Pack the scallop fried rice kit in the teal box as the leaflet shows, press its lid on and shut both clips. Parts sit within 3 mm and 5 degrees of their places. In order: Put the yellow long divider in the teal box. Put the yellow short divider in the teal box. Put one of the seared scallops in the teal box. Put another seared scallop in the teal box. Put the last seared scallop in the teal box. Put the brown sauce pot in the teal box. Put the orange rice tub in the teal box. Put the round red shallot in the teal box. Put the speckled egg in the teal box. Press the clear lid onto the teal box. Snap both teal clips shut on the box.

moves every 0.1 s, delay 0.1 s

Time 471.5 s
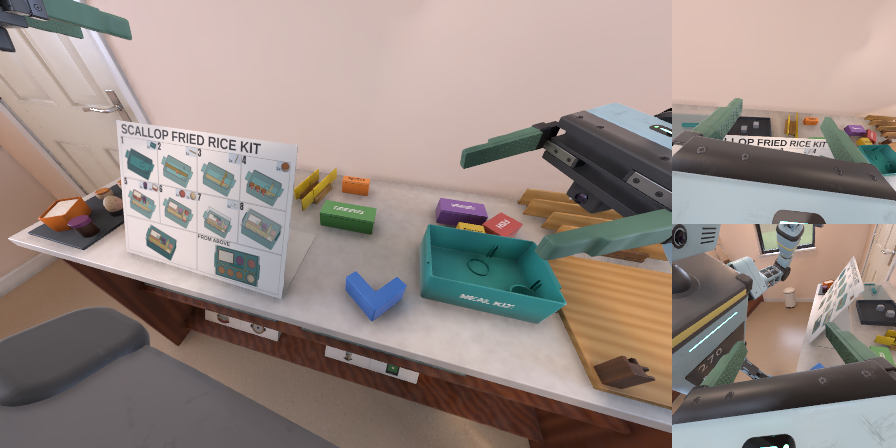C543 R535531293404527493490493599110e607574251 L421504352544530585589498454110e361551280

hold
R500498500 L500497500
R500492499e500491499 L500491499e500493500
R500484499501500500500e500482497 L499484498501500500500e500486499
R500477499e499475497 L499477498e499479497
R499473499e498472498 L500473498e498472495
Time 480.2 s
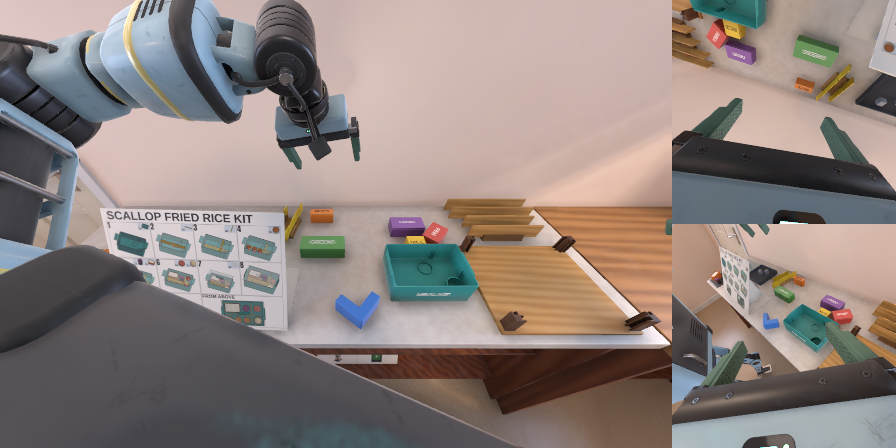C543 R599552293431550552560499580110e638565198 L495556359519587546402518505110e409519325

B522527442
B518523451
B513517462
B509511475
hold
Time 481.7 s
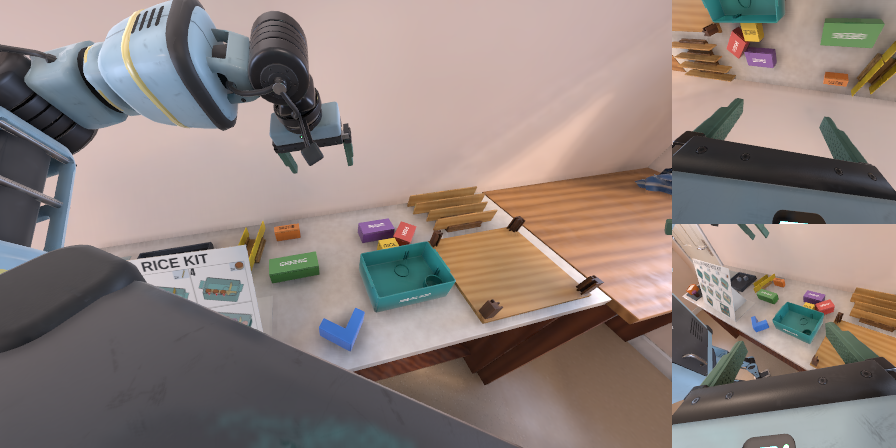C543 R599552293431550552560500580110e637565198 L485566361516589543401516505086e403524324

L458543507495499503460
L459542507495499503460
L459543507495500504468
L458544508495500504500e476518485
L458544508495499504500e478515485
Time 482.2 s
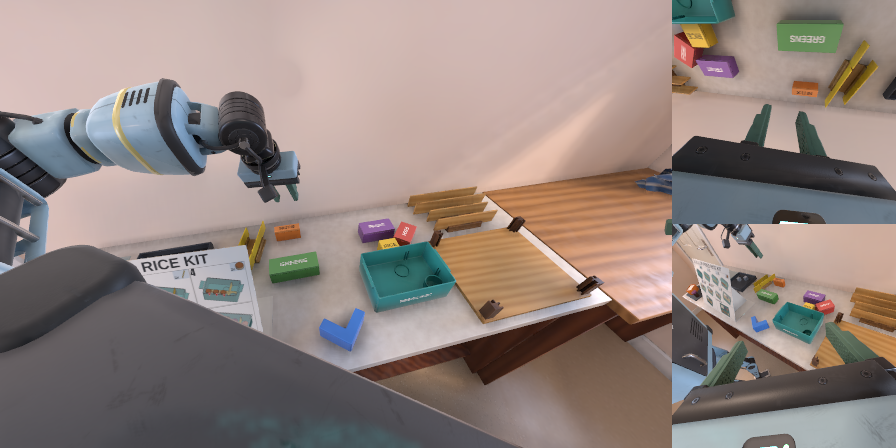C543 R599552293431550552560499580110e638565198 L463590365510593534401510503032e387537317

L458543507495499504500
L458545506494500505500
L459543506489500505500
L461543505483500504500
L466542503482500503500
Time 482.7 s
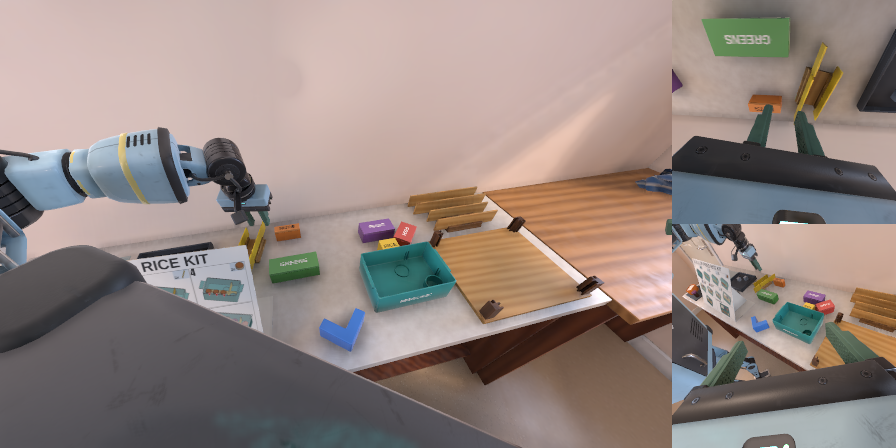C543 R599552293431550552560499580110e638564198 L442612368503599517400502501032e381544312

L472540502484500502500
L483539501489500502500
L492535500e509507508
L497522499499500501500
hold
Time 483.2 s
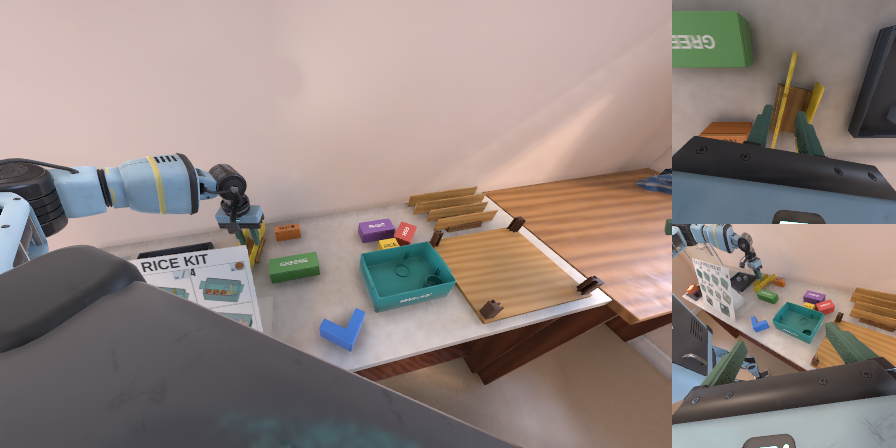C543 R599552293431550552560499580110e638565198 L434631369500600500400500501032e384549316

hold
hold
L502506500
L503513499500499499500
L502518498
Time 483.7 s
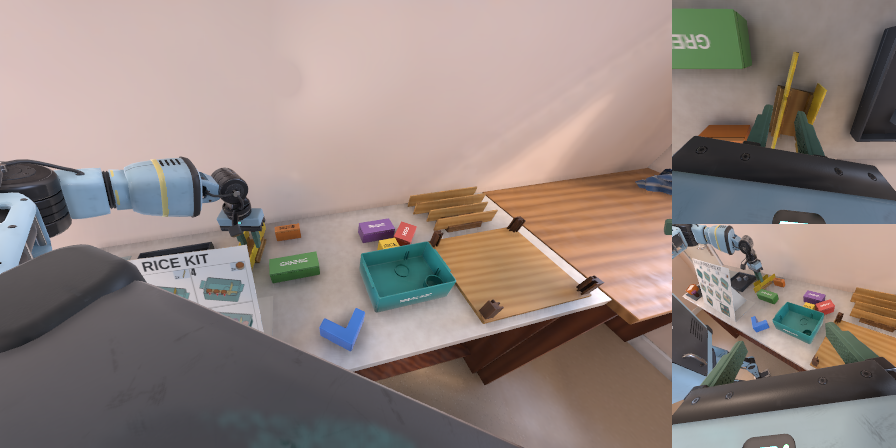C543 R599552293431550552560500580110e638565198 L434634368500600500400500501032e385550316

L501518499500500500496
L500515499
L500510500500500500496
hold
L500501500500500500496
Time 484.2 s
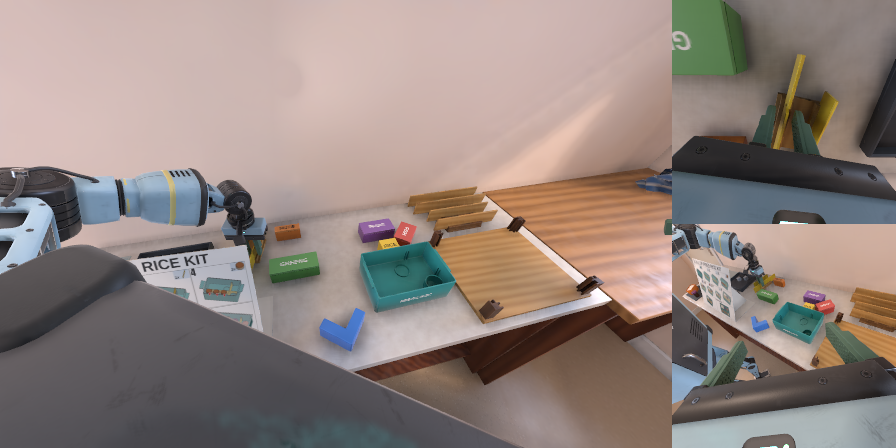C543 R599552293431550552560499580110e638565198 L434640368500600500400500501024e387552317

hold
L500500499500500500496
hold
L500500500500500500496
hold
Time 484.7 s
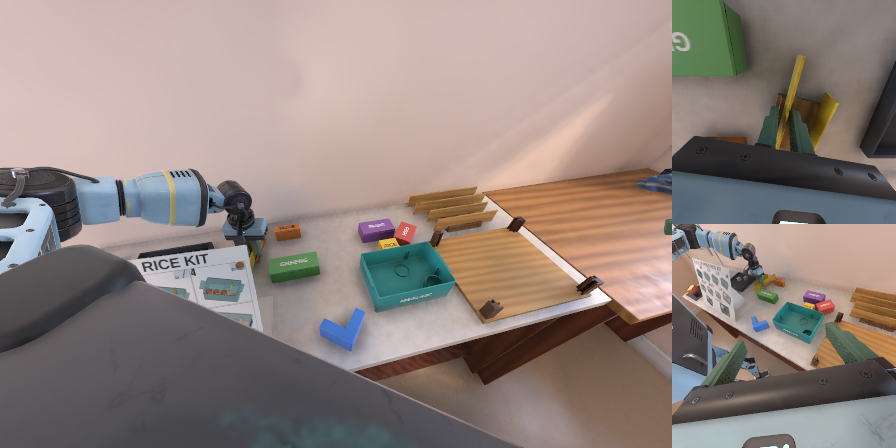C543 R599552293431550552560499580110e638565198 L434640368500600500400500501012e386552317

L500500500500500500497
hold
L500500500500500500497
hold
hold
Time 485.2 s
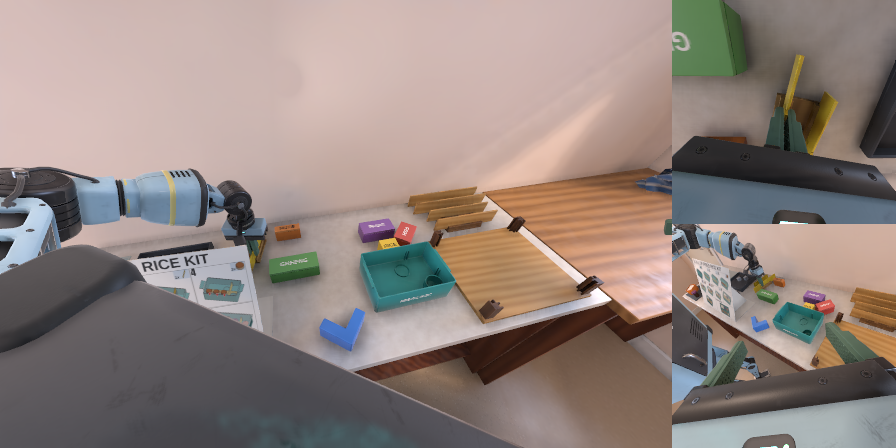C543 R599552293431550552560499580110e638565198 L434640368500600500400500501003e386552317

hold
L500500500500500500497
hold
hold
L500487500500500500506
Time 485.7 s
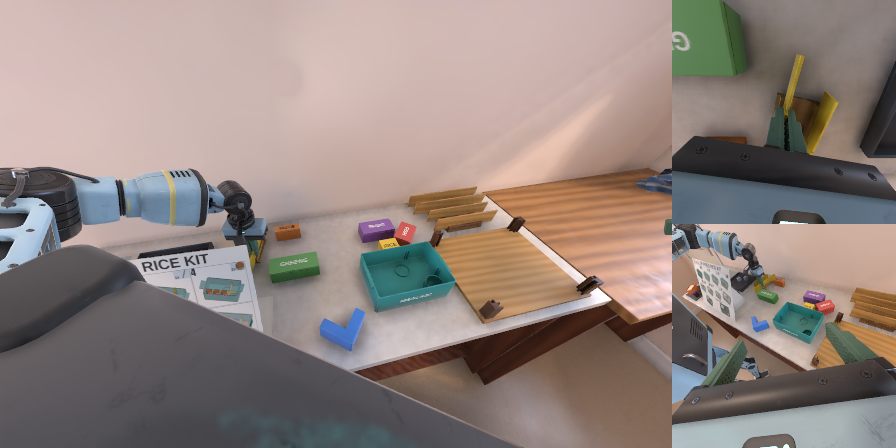C543 R599552293431550552560499580110e638565198 L434640368500600500400500501003e386552317

L500474500
L501462500
L503457500500499500500
L509459501500496500500e499485499
L518468501500492500500
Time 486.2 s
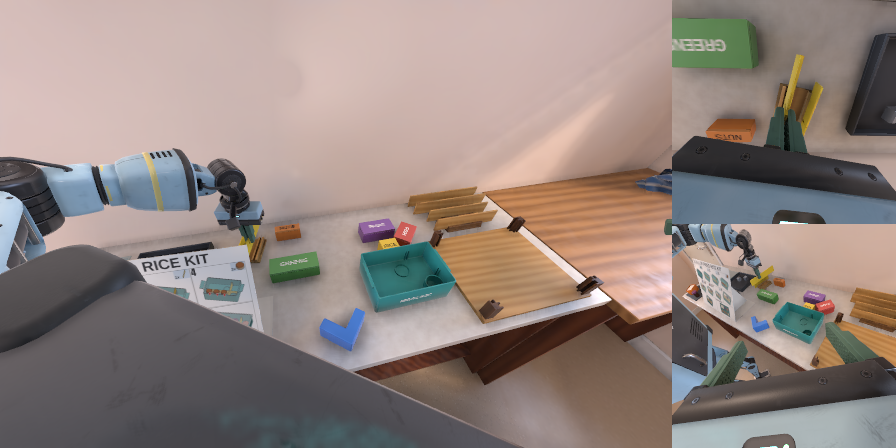C543 R599552293431550552560499580110e638565199 L436621368500600500400500498003e384546315

L534481501500487500500
L547492501499481500500
L555499500499478500500
L557501498500477500500
L557501496501476500500e540496522
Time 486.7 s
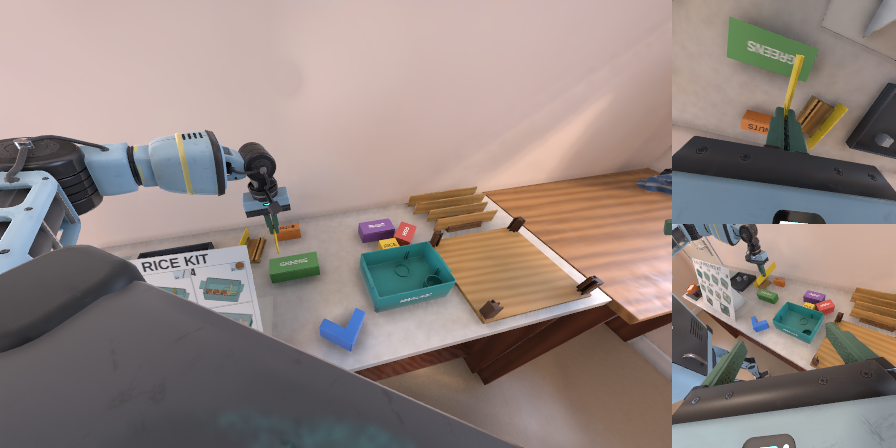C543 R599552293431550552560500580110e638565198 L464616367500600500409500459003e399544326

L556502494501475500500e541496520
L556502491500475499500e541498517
L556501488500475499500
L556500485500475500500
L556501484500474500500
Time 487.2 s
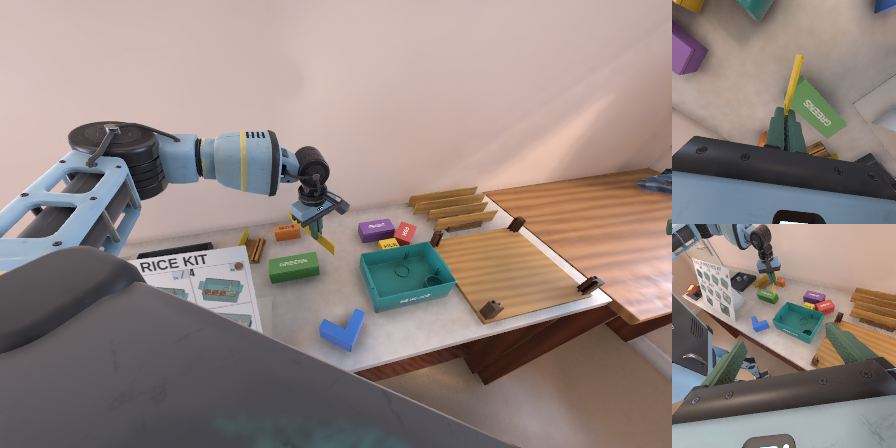C543 R599552293431550552560499580110e638564198 L495617361500600500438500422003e422543334

L555502484500474499500
L555502485500474499500
L555501485500474500500e551500500
L556500484501474500500
L556500484501475500500
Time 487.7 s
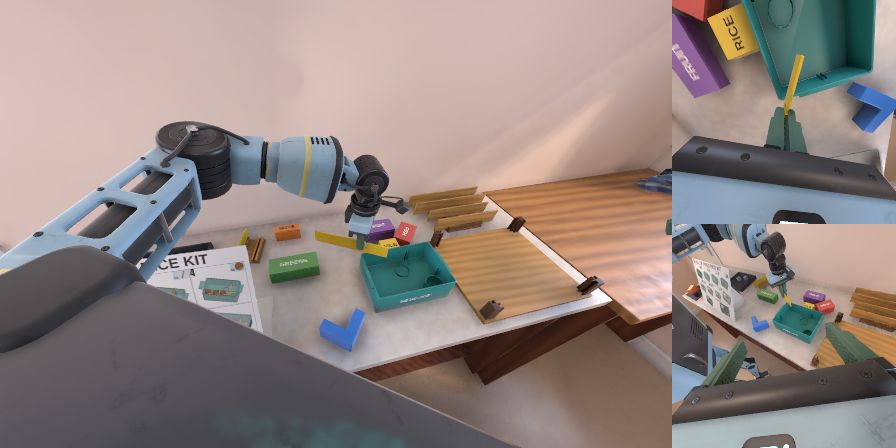C543 R599552293431550552560499580110e638564198 L523617353500600500478500403003e450544335

L555502484500475500500
L556501485500474499500
L554501486501476499500
L545502488501484500500
L533503491500493500500
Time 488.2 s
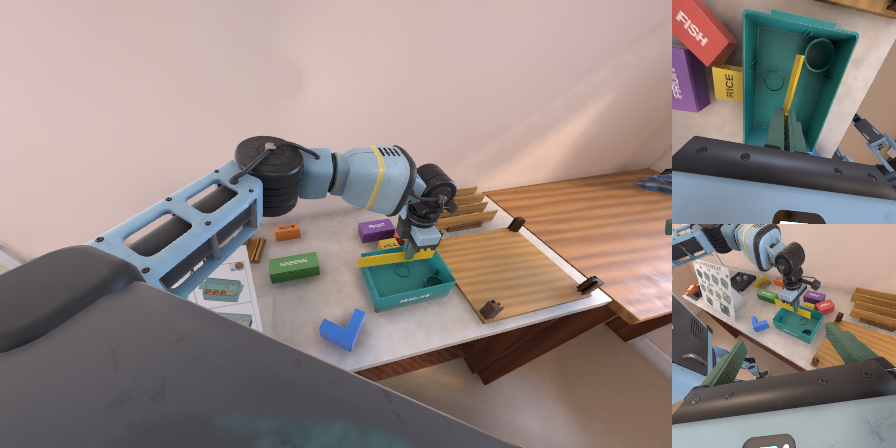C543 R599552293431550552560500580110e637564198 L551618345500600500520500402003e478548326

L517502495500498499500
hold
hold
hold
L500505500499500503500
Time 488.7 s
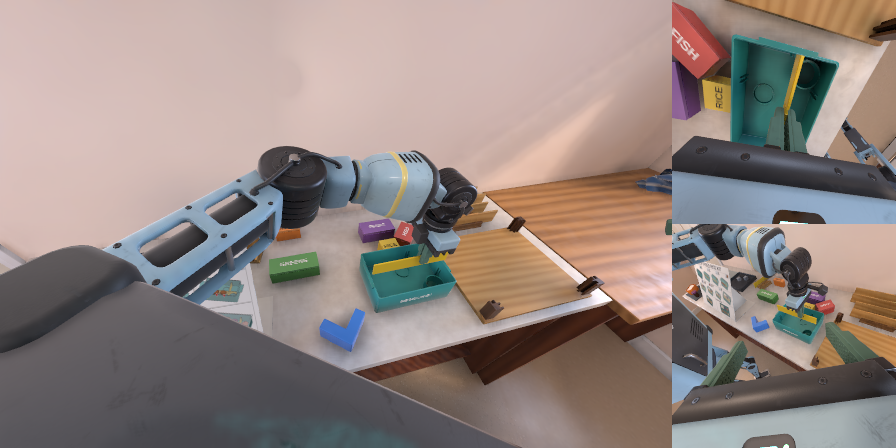C543 R599552293431550552560499580110e638564198 L556619343500600500522500402003e482549324

L499509499499500505500
L500509499500500504500
L500507500
L501507500
L502506501
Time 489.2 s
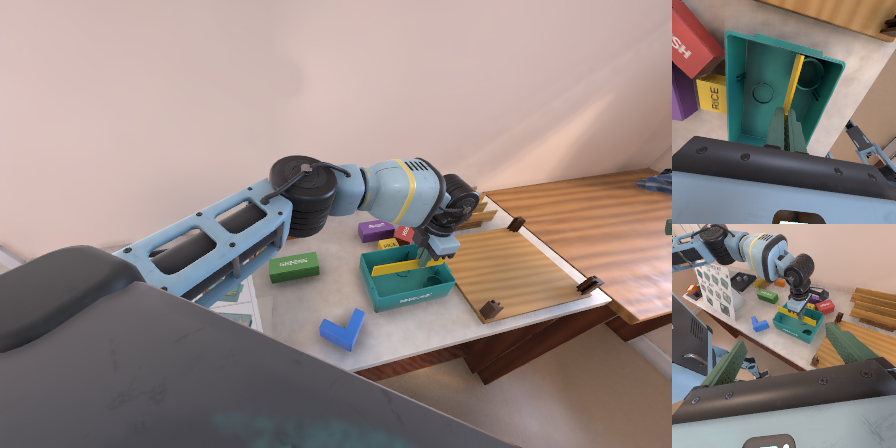C543 R599552293431550552560499580110e638564198 L556624343495600499522500402003e486552321

L502508501500500499500
L501511500500500497500
L500513500501500496500
L500514500501500497500
L500516500
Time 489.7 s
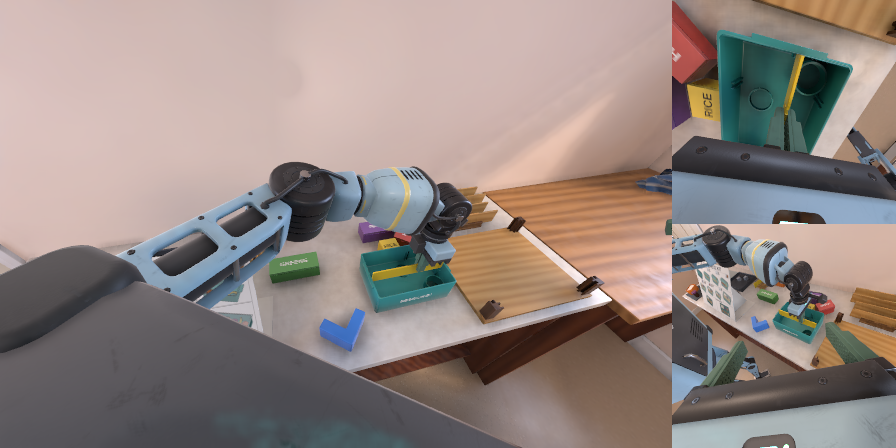C543 R599552293431550552560499580110e638564198 L556630343500600500522500402003e484555322

L500518500
L500518500
L500517500
L500514500
L500510500
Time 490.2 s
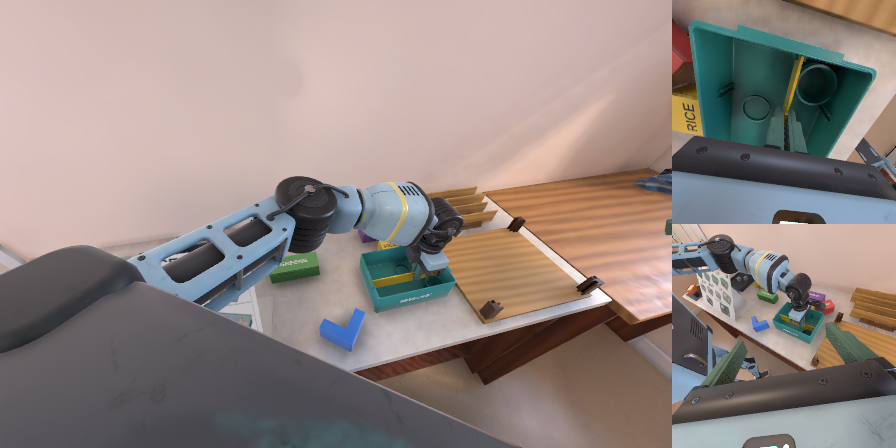C543 R599552293431550552560500580110e638564198 L556639343500600500522500402003e486561320

L500504500
hold
hold
L500501500500500500514
L500501500500500500513
hold
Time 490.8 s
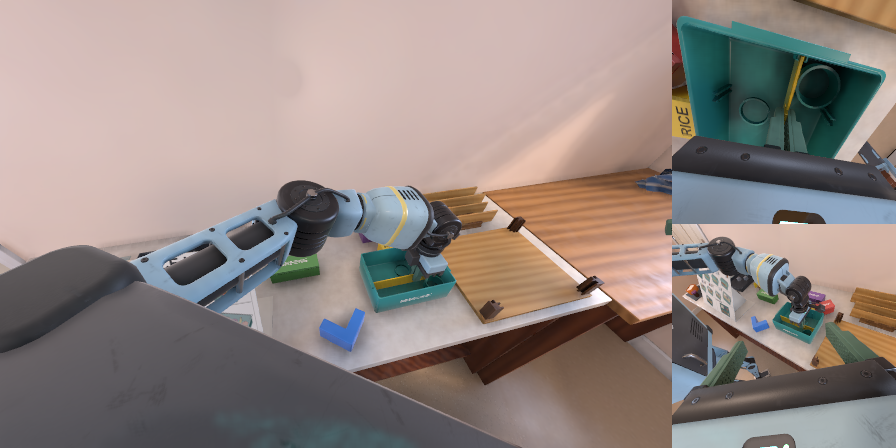C543 R599552293431550552560500580110e638565198 L556640343500600500522500402016e486561320

hold
L500491500
L500477500
L499464500
L498455500500499499500
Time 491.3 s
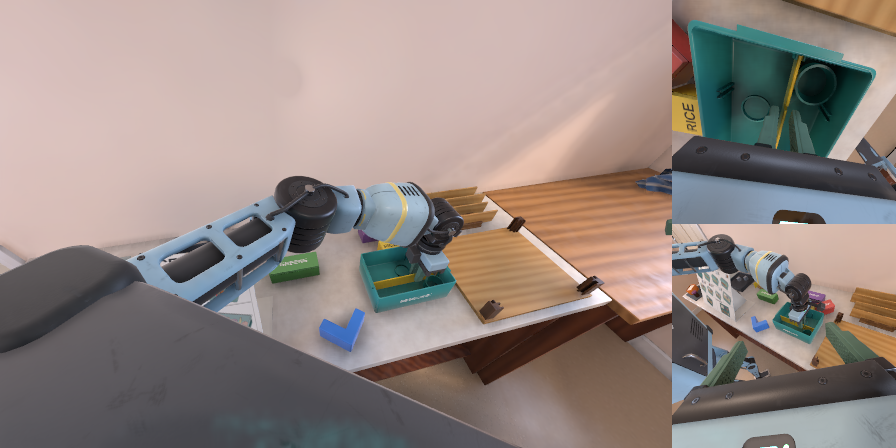C543 R599552293431550552560499580110e638564198 L556633343500600501522501402016e484556322

L486460504502496499500
L467477509505491498500e460472521
L453492513507487496516
L446498515507484494500
L444500515507483494500
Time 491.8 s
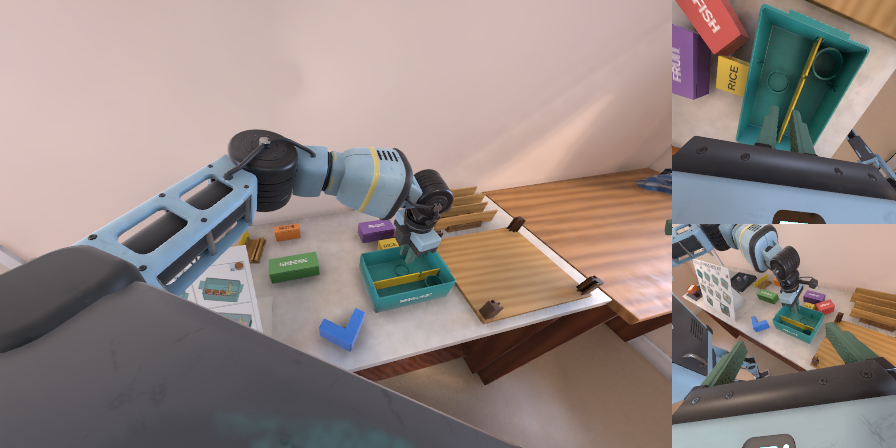C543 R599552293431550552560500580110e638565198 L540619348504599510537507407030e461542333

L444501516508484494500
L445501515508484493500
L444501515507484492500
L443500514506485492500
L443499514506484493500e442498491
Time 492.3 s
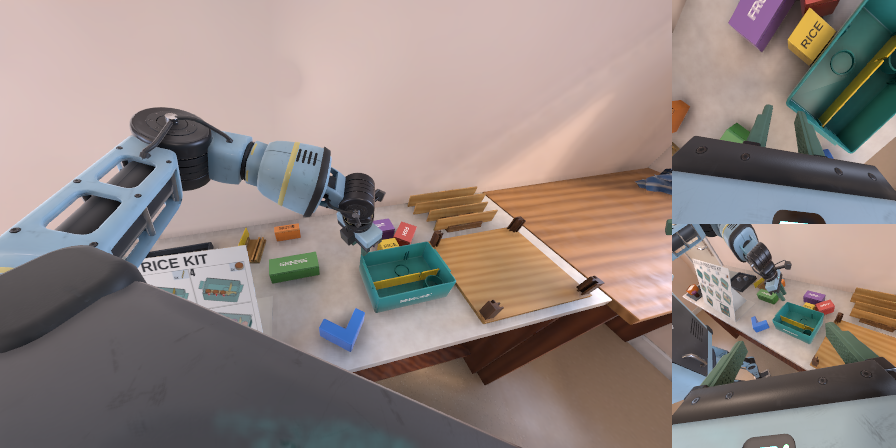C543 R599552293431550552560499580110e638564198 L509619356513596526565512425032e427539335

L444500514506484493500e446499487
L444501515505484494500e447503483
L443501515504485496500e451506480
L442501515504484498500e455505479
L442501514502484498500e459505477
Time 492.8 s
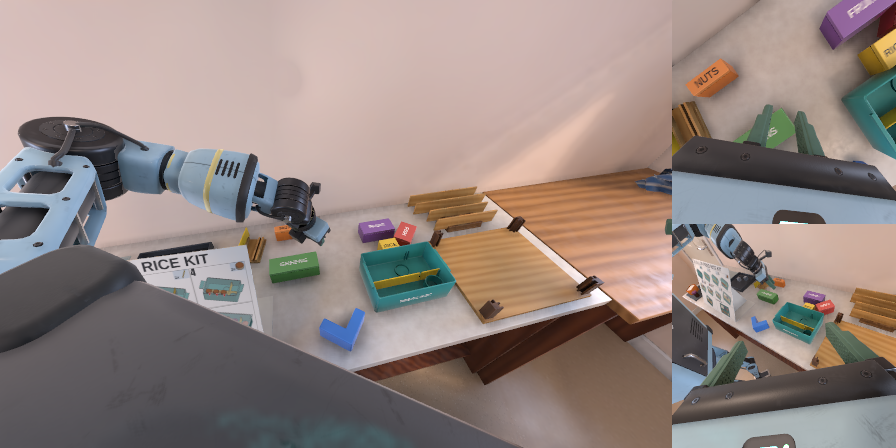C543 R599552293431550552560499580110e638565199 L478619365514591540585510449032e399541326

L443501513500484499500e462505476
L442500512496484499500e467503476
L441503509488484500500
L441501509482484499500
L442501509479484499500
